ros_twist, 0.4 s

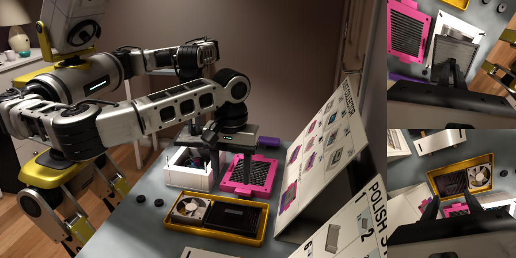R 541 -135 941, 0 0 -100, -100 -1 0, 58. L 374 68 944, 0 0 -100, -99 -16 0, 11. Base. Camera 710 -734 1351, -35 83 -43, 93 36 -6

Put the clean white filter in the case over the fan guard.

right_twist: {linear: {x: 0.000, y: 0.000, z: 0.000}, angular: {x: 0.00, y: 0.00, z: 0.00}}
right_gripper: {position: 0.058}
left_twist: {linear: {x: 0.017, y: -0.032, z: -0.073}, angular: {x: 0.01, y: 0.01, z: -0.31}}
left_gripper: {position: 0.007}
cmd_vel: {linear: {x: 0.000, y: 0.000}, angular: {z: 0.000}}
